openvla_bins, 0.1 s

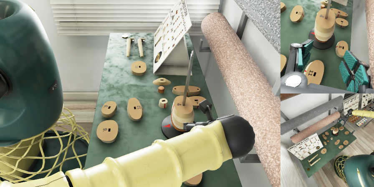R 183 114 703, -1 12 99, 100 0 1, 76. Base. Camera 698, 1 -75 -66

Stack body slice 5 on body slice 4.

142 125 140 132 128 128 174 128 128 128
